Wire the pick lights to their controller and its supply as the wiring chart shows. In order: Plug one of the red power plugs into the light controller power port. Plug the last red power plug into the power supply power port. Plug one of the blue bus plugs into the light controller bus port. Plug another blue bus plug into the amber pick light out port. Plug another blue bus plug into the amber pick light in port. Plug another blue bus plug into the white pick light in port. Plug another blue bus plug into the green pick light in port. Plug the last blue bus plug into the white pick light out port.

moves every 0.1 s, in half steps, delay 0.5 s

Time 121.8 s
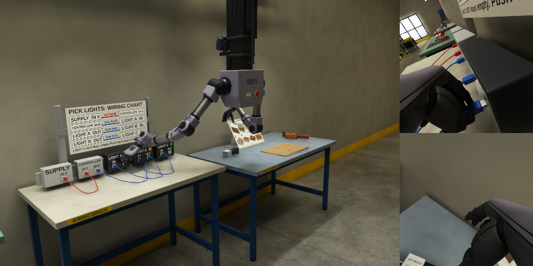C511 R559604933500600500432500573096t515488623i526605624m505606625r484606622l460602603e607608864 L368649779475596512568509573007t514464623i522440625m505444625r488457556l472460551e474588770

L483492536507504505500
L480492543507504505500
L480490543507504505500
L483492540509504504500
L483492540
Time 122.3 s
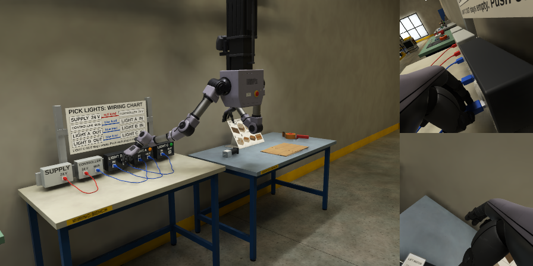C511 R559605933500600500432500573096t515488623i526605624m505606625r484606622l460602603e607608864 L367649780475596512568508573007t514464623i522440626m505444625r488457556l472460551e474588771

L485492538507504505500
L489494527503502504500
L493496514500502502500
L496500503500500500500
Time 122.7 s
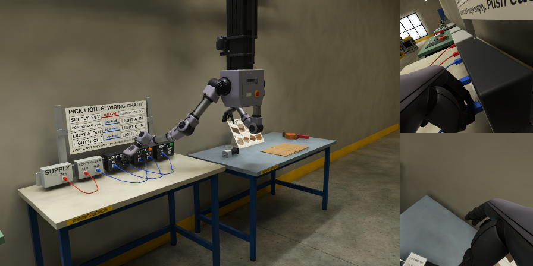C511 R559605932500600499432500573096t515488623i526605624m505606625r484606622l460602603e607608864 L367649780475596513568508573007t514463623i522439626m505443625r488457556l472460551e473588773

L499502494500500500500
L499502494500500500500
hold
hold
